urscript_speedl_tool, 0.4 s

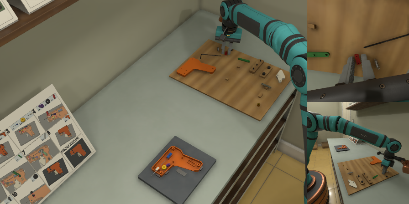R 302 1038 1298, 0 100 0, -97 0 26, 17. Camera 1060, -3 73 69, 100 4 0

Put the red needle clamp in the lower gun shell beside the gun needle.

speedl(in_tool([0.001, -0.002, 0.001, 0.00, 0.01, 0.00]), a=5)
rq_move(242)
